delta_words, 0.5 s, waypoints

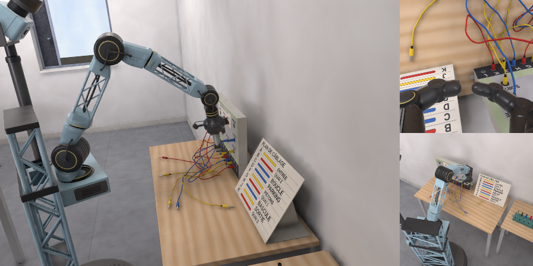R 48 657 1454, 13 98 14, 3 -14 99, 15, tips 0 -20 158, 30 124 157, 0 18 160, -30 125 157. Base. Camera 888, -3 37 93, 100 7 0

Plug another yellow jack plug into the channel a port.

R right 6 down 119 near 154 tipaway 2 cw 11 tipleft 6t500500500i500501500m500500499r500500500
